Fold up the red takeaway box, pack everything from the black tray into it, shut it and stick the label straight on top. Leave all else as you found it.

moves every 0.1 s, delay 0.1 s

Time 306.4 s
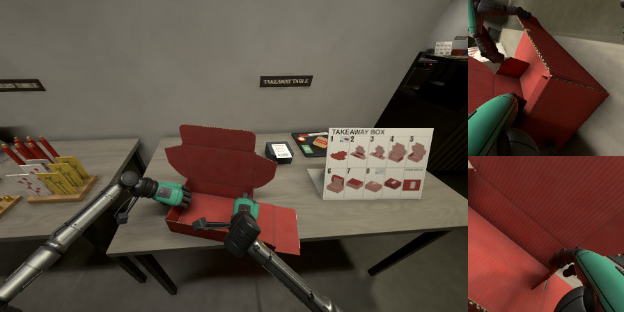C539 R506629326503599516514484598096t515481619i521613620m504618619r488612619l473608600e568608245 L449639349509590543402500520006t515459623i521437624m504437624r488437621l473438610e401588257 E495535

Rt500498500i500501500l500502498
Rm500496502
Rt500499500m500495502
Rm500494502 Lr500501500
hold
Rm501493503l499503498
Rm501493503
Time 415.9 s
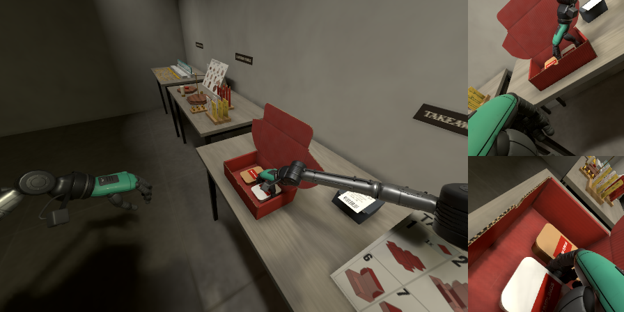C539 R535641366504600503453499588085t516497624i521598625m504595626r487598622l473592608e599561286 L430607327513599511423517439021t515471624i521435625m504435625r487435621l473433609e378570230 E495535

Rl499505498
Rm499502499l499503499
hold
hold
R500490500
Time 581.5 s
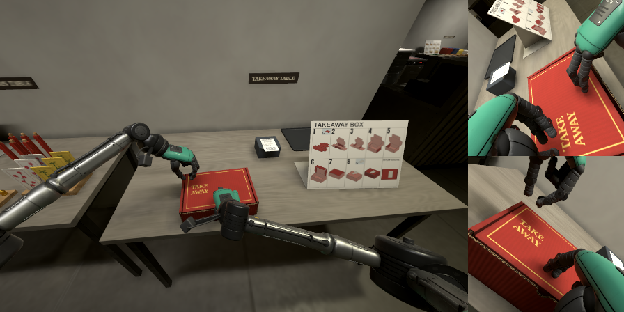C539 R490625331496598517479482596088t515495624i524598626m506598625r490540566l479539560e580590278 L457609356500600501406500466011t515467625i524440625m506440625r490460566l479461559e398567275 E495535

hold
hold
hold
hold
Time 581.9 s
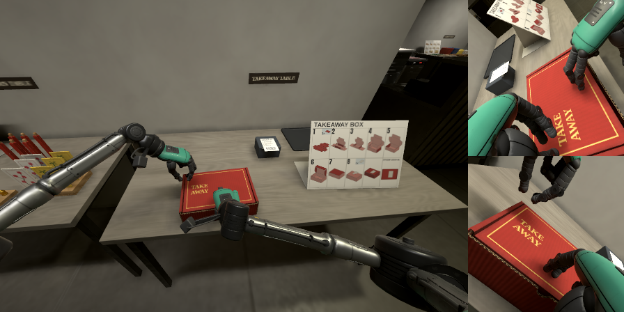C539 R490625331497598517480482596088t515495624i524598626m507598626r490540566l479539560e580590278 L456609355500600500406500466011t515467625i524440625m506440625r490460566l479461559e397566274 E495535

hold
hold
hold
hold
hold
hold
Rm501498500
hold
hold
hold
hold
Rm500498501
hold
hold
Rm500499500
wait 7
Rm499499500
hold
hold
hold
hold
Rm500499500
Rm501500500
hold
hold
hold
hold
Rm499500500
hold
hold
hold
hold
hold
Rm500500501
hold
hold
hold
Rm500501500
hold
hold
hold
hold
R500499501m501501499
R500498501
R500497500
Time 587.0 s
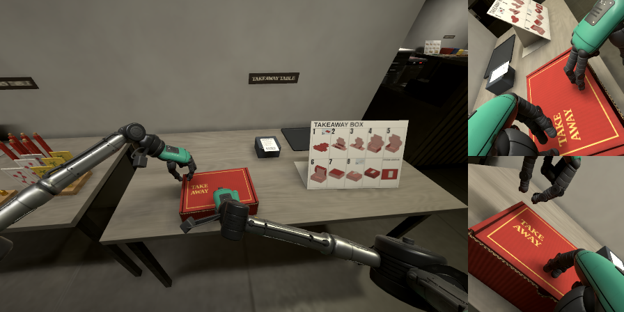C539 R490625331497598517479482596088t515495624i524598626m507599625r490540566l479539560e580590278 L456609355500600500406500466011t515467625i524440625m506440625r490460566l479461559e397566274 E495535

R500495499m500499500
R501493499
R502491499
R502489499
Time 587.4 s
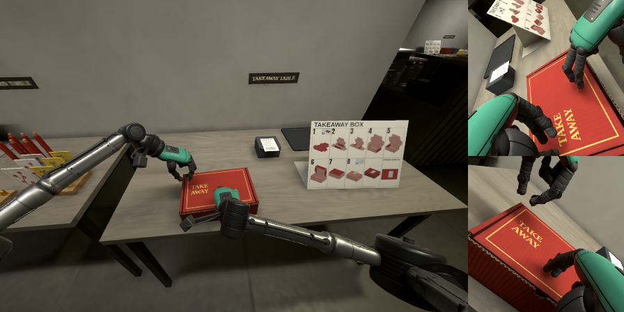C539 R490623331497598517479483596088t515495624i524598626m507599625r490540566l479539560e580589278 L456609355500600500406500466011t515467625i524440625m506440625r490460566l479461559e397566274 E495535

R503488499
R503490499
R502493499
R501496499
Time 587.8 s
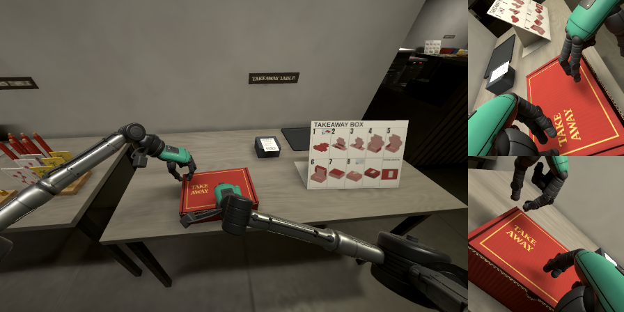C539 R491618331496598517479482596088t515495624i524598626m507598625r490540566l479539560e581588279 L456609355500600500406500466011t515467625i524440625m506440625r490460566l479461559e397566274 E495535

hold
hold
hold
R505495500502501500500t500502500m499499500
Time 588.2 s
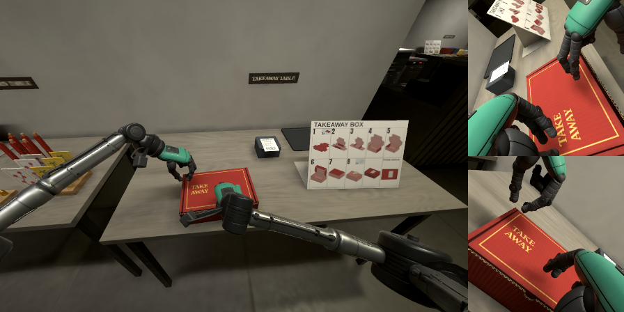C539 R491618330496598517479483596088t515495624i524598626m507598625r490540566l479539560e581588279 L456609355500600500406500466011t515467625i524440625m506440625r490460566l479461559e397566274 E495535

R512490501505501501500t500509501i500497500m499495500l500500499
R522486505508502502500t500502500i500499500m500497500l501500500e523491495 L500499500
R532485511511503502500t500504500i500494500m500495501
R536486516512502502500t500503499i500497499m500495500
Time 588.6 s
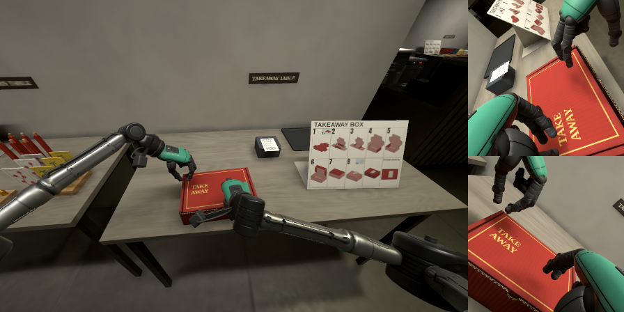C539 R498613332495596526482473595080t515500625i524596626m506595625r490540566l479539560e586586277 L456609355500600500406500466011t515467625i524440625m506440625r490460566l479461559e397566274 E495535

R537489520512502502500t500504500i500494500m500495500
R538491523512502502500t500504500i500496500m500495500
R539493525513502502500t500505500i500494500m500495500e531480483
R537495525513501502500m500495500
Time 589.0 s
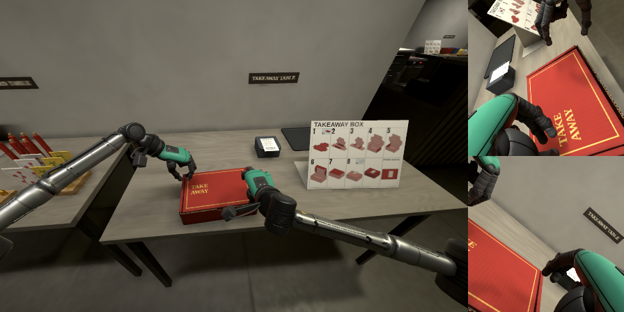C539 R515608342494590544486456589070t515504624i524590626m506589625r490540566l479539560e601580270 L456609355500600500406500466011t515467625i524440625m506440625r490460566l479461559e397566274 E495535

R535498524512501502500t500504500i500496500m500495500
R533501524512501502500t500505500i500495500m500495500
R532503525512502502500i500495500m500495500
R530505526513502502500t500504500i500495500m500495500
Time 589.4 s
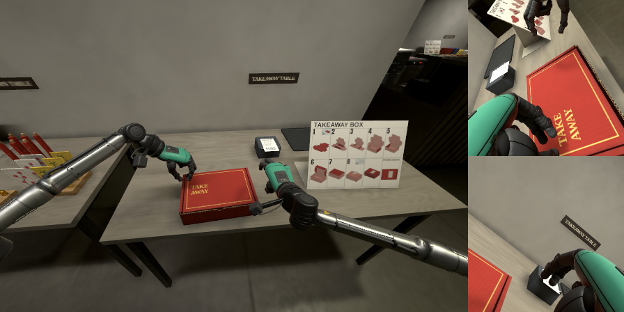C539 R530607354492580560489440579058t515510624i523583625m506582625r490540566l479539560e610573264 L456609355500600500406500466011t515467625i524440625m506440625r490460566l479461559e397566275 E495535

R528506527514501502500t500504500i500495500m500495500
R525511527513501502500t500504500i500495500m500495500e498506497
R523514529513501502500t500504500i500495500m500495500
R521516530514501502500t500504500i500495500m500496500
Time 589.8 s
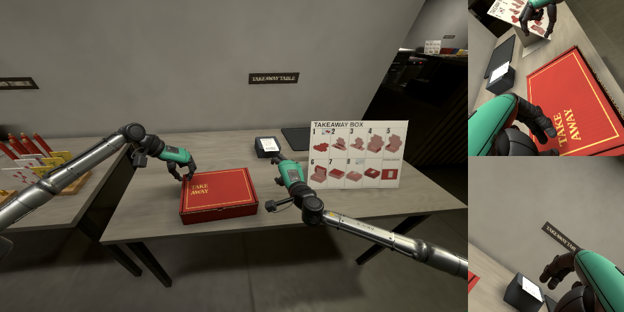C539 R543611368491565576492424564046t515515624i523577625m506575625r490540566l479539560e610575261 L456609355500600500406500466011t515467625i524440625m506440625r490460566l479461559e397566275 E495535

R520518529514502502500t500504500i500495500m500495500
R517520529513502502500t500504500i500495500
R514520529513501502500t500504500i500496500m500497500
R510517524511501501500t500504500m500498500
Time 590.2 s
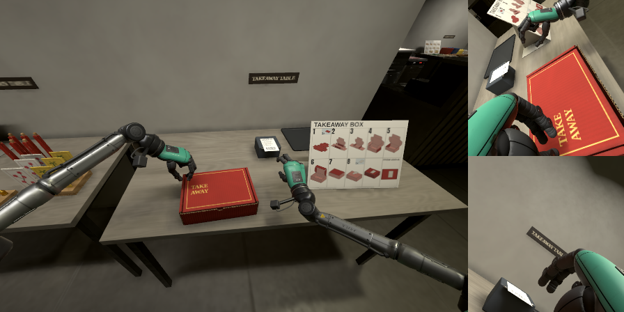C539 R551619381491548587496412548036t515520624i523571625m506570625r490540566l479539560e601584264 L456609355500600500406500466011t515467625i524440625m506440625r490460566l479461559e397566274 E495535

R506511516507500500500t500504500
R503504508504500500500t501507499i500496499m500496499r500501499l500500499
Rt501514497i499492499m500493498r500500497l500500497
R500499500t500501500i500499500m500499500r500500501l499500500
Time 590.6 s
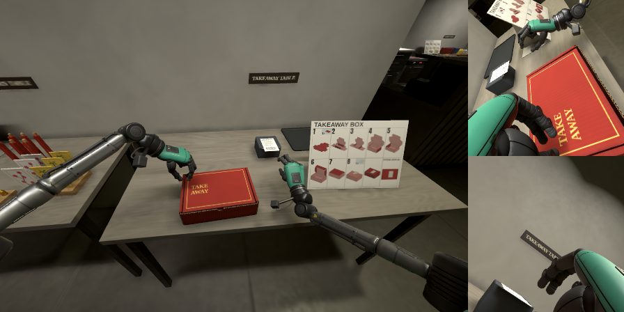C539 R553622386491542590496409542023t516528623i523566625m506566624r490540565l479539559e596586267 L456609355500600500406500466011t515467625i524440625m506440625r490460566l479461559e397566274 E495535

Ri500503501m500503501l500500501
Ri501505501r500500502
B505500500
B514500500
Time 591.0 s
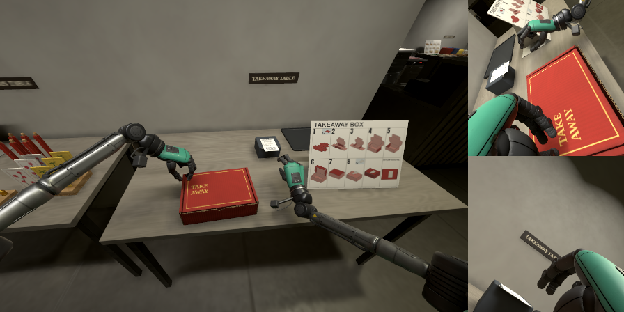C539 R553622386491542590496409542029t515525624i524569626m506569625r490540566l479539560e596586268 L456608355500600500406500466011t515467625i524440625m506440625r490460566l479461559e397566275 E495535

B522500500
B528500500
B530500500
B529500500
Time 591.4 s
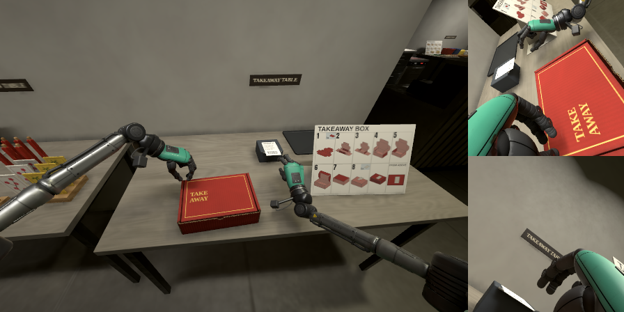C539 R553622385491542590496409542029t515525624i524569626m506569625r490540566l479539560e596586267 L456609355500600500406500466011t515467625i524440625m506440625r490460566l479461559e397566274 E495535

B524500500
B515500500
B506500500
hold
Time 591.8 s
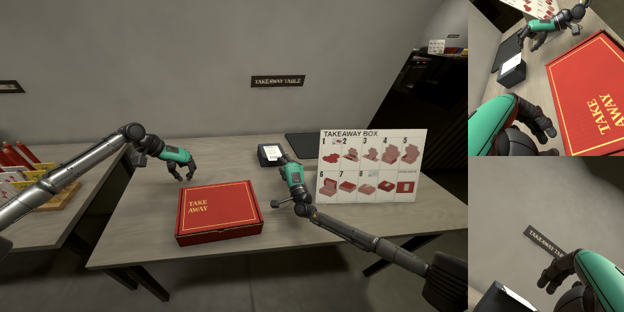C539 R553623385491542590496409542029t515525624i524569626m506569625r490540566l479539560e597586266 L456609355500600500406500466011t515467625i524440625m506440625r490460566l479461559e397566273 E495535

hold
hold
hold
hold
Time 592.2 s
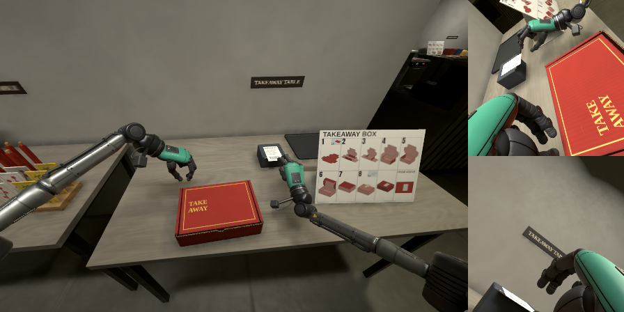C539 R553622386491542590496409542029t515525624i524569626m506569625r490540566l479539560e596586267 L456609355500600500406500466011t515467625i524440625m506440625r490460566l479461559e397566274 E495535

hold
hold
R500501502
R500504506i500499500m500499500
